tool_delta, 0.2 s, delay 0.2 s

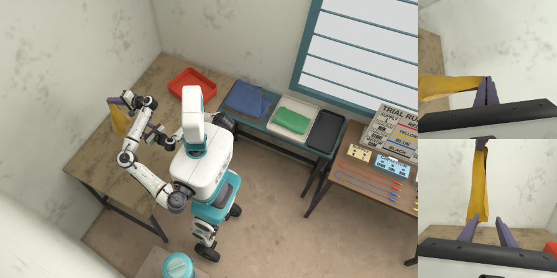R -477 1505 1029, -78 9 62, 62 0 79, 50. L -579 1298 1040, -92 26 30, -25 -96 8, 2. Base. Camera 2596, -4 85 52, 100 4 0

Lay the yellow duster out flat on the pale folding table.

R496500530500500500487 L500500500500500500499
